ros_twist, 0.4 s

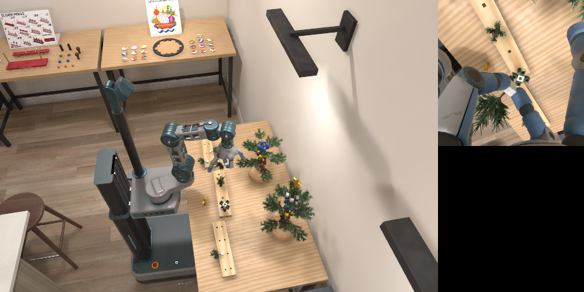R 450 -19 329, -1 1 -100, 30 -95 -1, 8, tips 0 -14 157, 97 0 156, 0 13 157, -98 0 155. Base. Camera 303 -984 1665, 7 63 -77, 99 -12 -1

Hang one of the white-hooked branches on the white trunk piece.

twist: {linear: {x: -0.038, y: -0.121, z: -0.110}, angular: {x: -0.02, y: 0.00, z: -1.36}}
gripper: {position: 0.000}
thumb: {thumb_x: 0.000, thumb_y: 0.000, thumb_z: 0.000}
index: {index_x: 0.000, index_y: 0.000, index_z: 0.000}
middle: {middle_x: 0.000, middle_y: 0.000, middle_z: 0.000}
ring: {ring_x: 0.000, ring_y: 0.000, ring_z: 0.000}
cmd_vel: {linear: {x: 0.000, y: 0.000}, angular: {z: 0.000}}
